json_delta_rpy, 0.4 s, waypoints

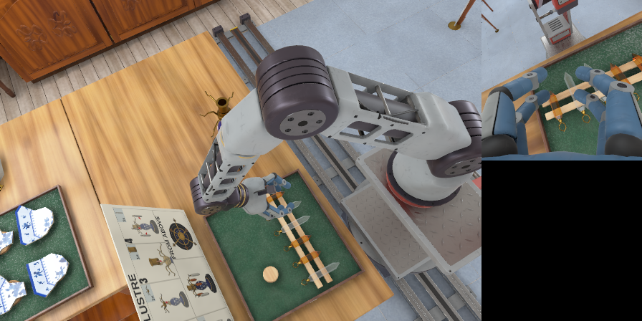R 552 -150 103, -72 16 -67, 38 90 -19, 37, tips 18 -27 146, 18 27 146, -18 26 147, -18 -26 146. Base. Camera 755 135 1037, -15 -42 -89, -87 48 -8

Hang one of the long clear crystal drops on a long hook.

{"arm": {"position": {"x": -0.2, "y": 14.2, "z": -32.8}, "rotation": {"roll": 11.4, "pitch": -1.2, "yaw": 18.8}, "thumb": {"thumb_x": 0.2, "thumb_y": -0.2, "thumb_z": -0.1}, "index": {"index_x": 0.0, "index_y": -0.3, "index_z": -0.1}, "middle": {"middle_x": 0.0, "middle_y": -0.6, "middle_z": -0.1}, "ring": {"ring_x": 0.0, "ring_y": 0.6, "ring_z": -0.2}}, "base": {"forward": -0.1, "left": -0.1, "turn_left": 0.0}}
